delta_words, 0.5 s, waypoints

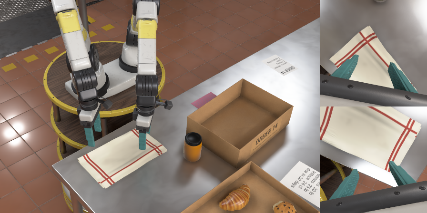R -231 1195 1207, 6 100 -5, -17 -4 -98, 75. L -41 1192 1193, -4 100 3, -17 3 -98, 75. Camera 1281, 1 65 76, 100 -1 0

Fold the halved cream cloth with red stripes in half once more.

R right 25 away 17 tipnear 1 cw 22 tipright 3 L left 10 down 1 near 37 cw 21 tipleft 1
